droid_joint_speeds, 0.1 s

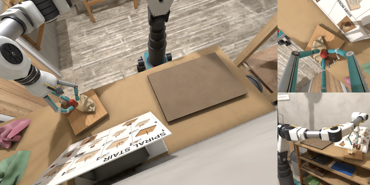R joints 103 68 -82 67 -94 104 -117, 579 -526 141, 0 0 -100, 44 -90 0, 33, tips 0 -23 200, 20 11 200, -20 11 200. Torso joints 261. Base. Camera 828 -222 621, -44 -2 -90, 16 98 -10

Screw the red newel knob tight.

[0.00, 0.00, 0.00, 0.00, 0.00, 0.00, 0.00, 0.86, 0.000, 0.020, 0.000, -0.020, -0.020, 0.000, 0.020, -0.010, 0.000, 0.000, 0.000, 0.000, 0.00]
